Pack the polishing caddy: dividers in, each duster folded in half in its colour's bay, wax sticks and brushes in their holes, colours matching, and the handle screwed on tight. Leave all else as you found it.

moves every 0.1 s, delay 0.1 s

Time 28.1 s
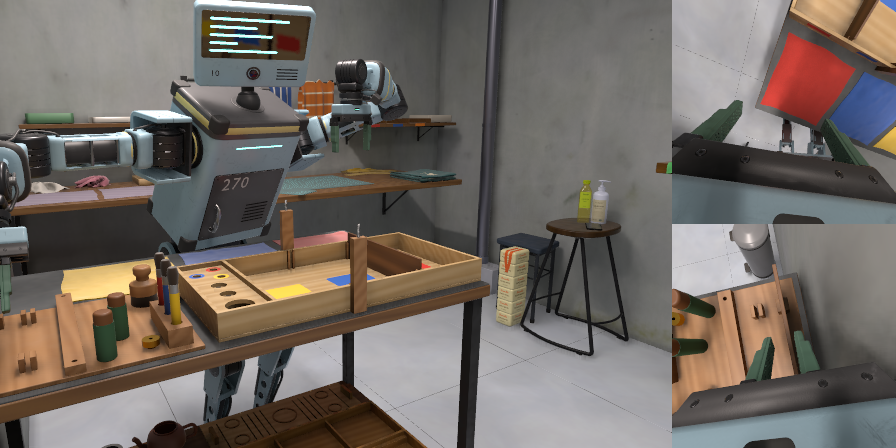C512 R366574432522586455414495449030e328519529 L510525618500600500424500435110e545489684

R499514499
R500507499500500500504
hold
R500500501500500500497
hold
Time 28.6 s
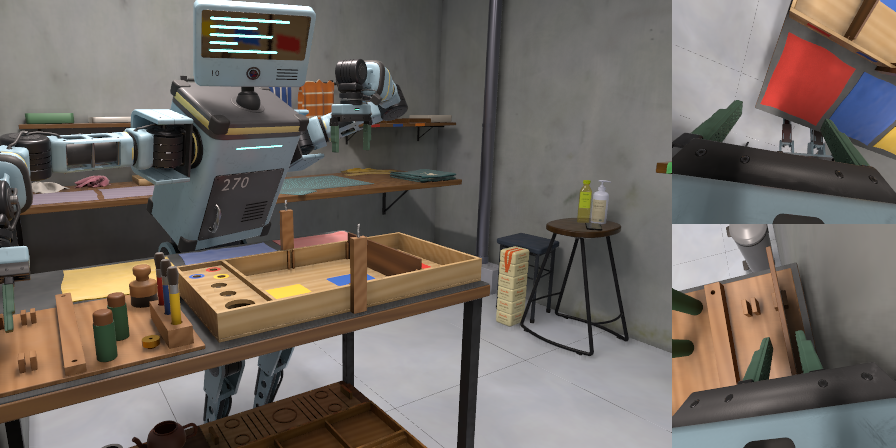C512 R366580431522586455414495449034e329520528 L510525618500600500424500435110e545489684

hold
hold
R499500499500500500485
R498501499500500500470
R498501499
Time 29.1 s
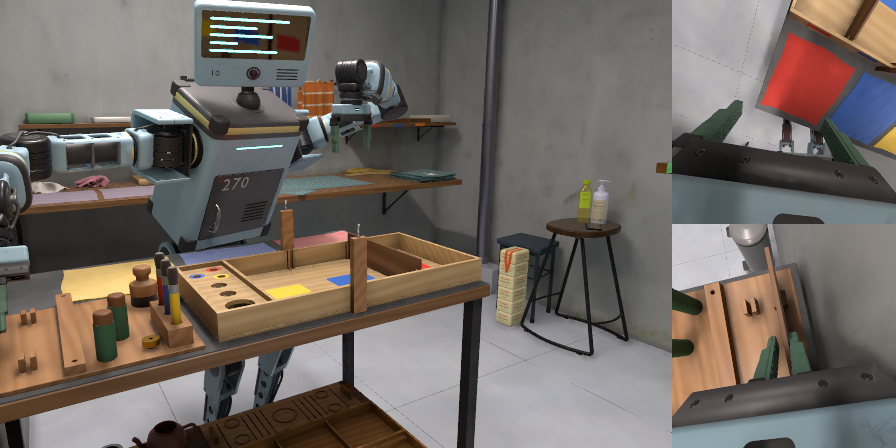C512 R365580431522586454414495449010e329520528 L510525618500600500424500435110e545489684

hold
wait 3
R501496500
R502490501
R503481501
R503478501
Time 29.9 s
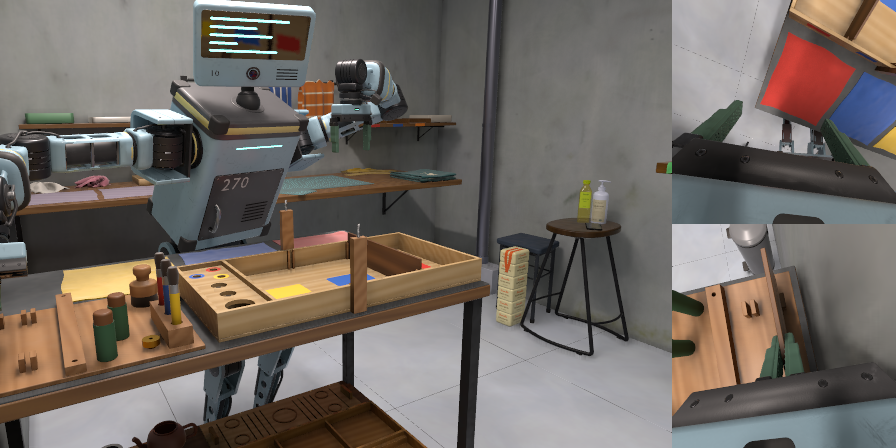C512 R365577431522586454414495449006e328520528 L510525617500600500424500435110e545489684

R502481501
R501486501
R499493501
R499498500
R500499500
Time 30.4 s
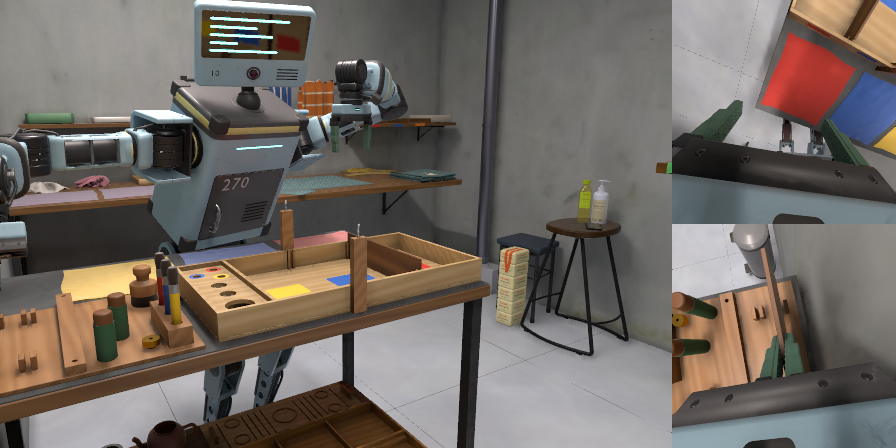C512 R366570431522586455414495449006e328519529 L510525618500600500424500435110e545489684

hold
R500498500
R501490502501500499500
R503478504
R506465505501500499500
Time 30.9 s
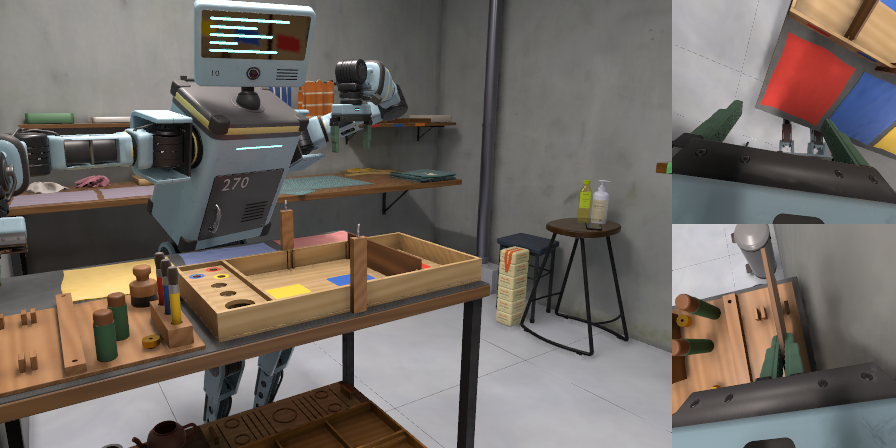C512 R366567432523586455414496449006e328519529 L510525618500600500424500435110e545489684

R509457507501499498500
R513456509501499498500
R518459511502500498500
R528472516
R537485521
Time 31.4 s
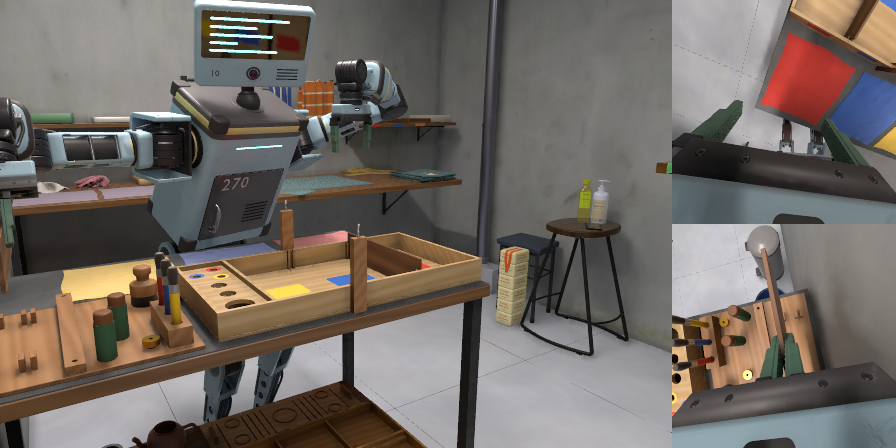C512 R373545437526587457414500449006e328517529 L510525618500600500424500435110e545489684

R542494523
R543497524
R543498524
R542498524
R542498524
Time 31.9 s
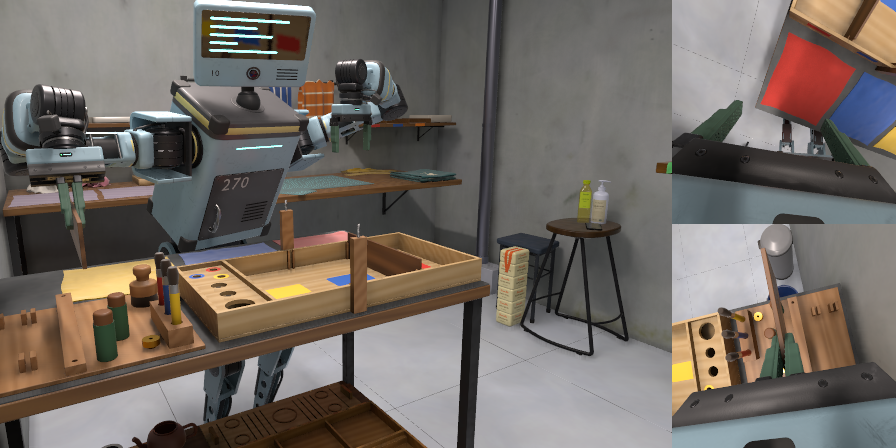C512 R396542450525587457414500449006e330517527 L510525618500600500424500435110e545489684

R542498524
R543499524
R543500524e519499487 Le500500501
R543501523
R542502522
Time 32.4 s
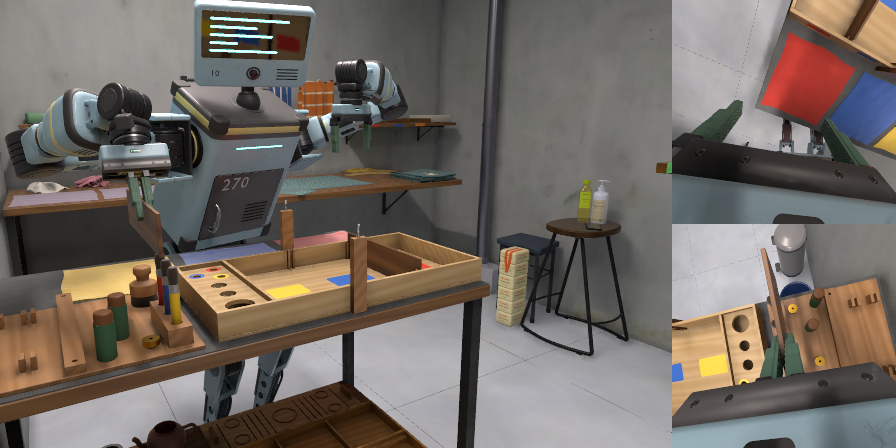C512 R419541464526587457414500449006e339518521 L510525618500600500424500435110e545489684

R542507523
R541510524
R540512525
R540513524
R541514524e532502489
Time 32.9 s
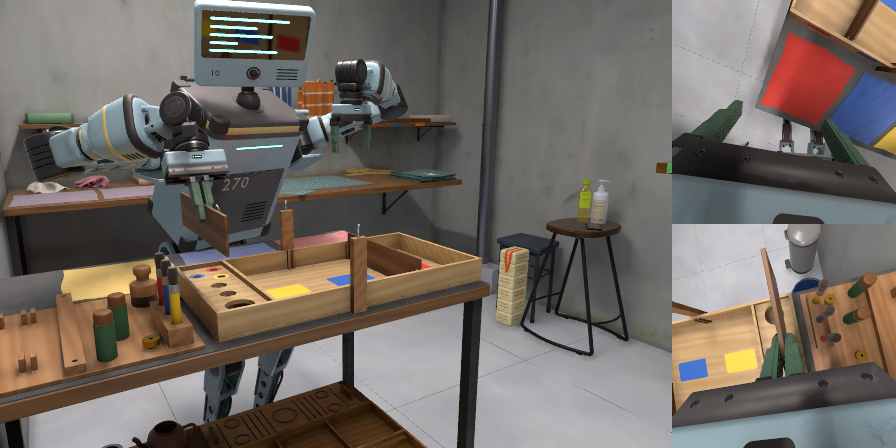C512 R442546477526587457414500449006e353519514 L510525618500600500424500435110e545489684

R542515524e534502490
R541515522e536503492
R540516521
R540515522
R540516523
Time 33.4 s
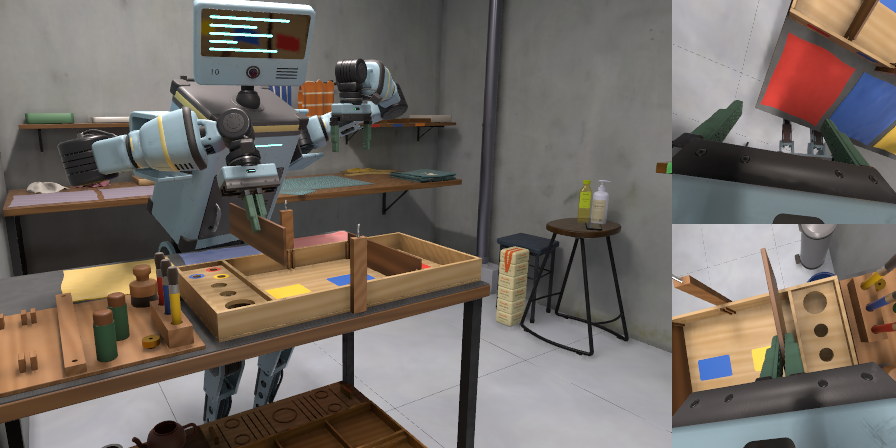C512 R464555490525587457414500449006e373521509 L510525618500600500424500435110e545489684

R539515523
R537515523
R531511519
R522508514e523501502
R511504507
